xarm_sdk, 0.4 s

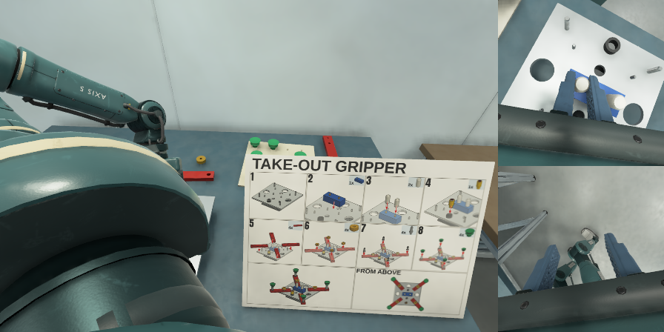R 309 -421 166, 0 0 -100, -68 -73 0, 60. L 150 433 111, -29 -51 -81, -87 49 0, 16. Base. Head 50 40. Camera 84 65 524, 49 59 -64, 76 -64 0
right.set_servo_cartesian([309.3, -420.9, 166.4, -180.0, -0.2, -42.7])
right.set_gripper_position(466)
left.set_servo_cartesian([150.1, 433.2, 111.0, -180.0, -36.0, -119.2])
left.set_gripper_position(126)
base.move(0.0, 0.0, 0.0)
head.move(49.9, 40.0)

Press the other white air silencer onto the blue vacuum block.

right.set_servo_cartesian([309.5, -420.8, 166.9, -180.0, -0.2, -42.8])
left.set_servo_cartesian([149.8, 433.0, 110.0, -179.8, -35.9, -119.3])
left.set_gripper_position(250)
base.move(0.0, 0.1, 0.0)
